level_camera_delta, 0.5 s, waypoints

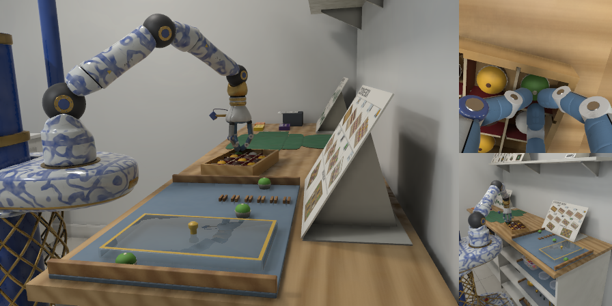R 26 257 1422, 0 100 -1, 62 1 78, 6, tips 0 -12 146, 10 6 145, -8 5 145. Base. Camera 307, -1 19 98, 100 4 0

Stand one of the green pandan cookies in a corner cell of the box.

R496502499500500500506t500499501i502501502m496502502 B500500500
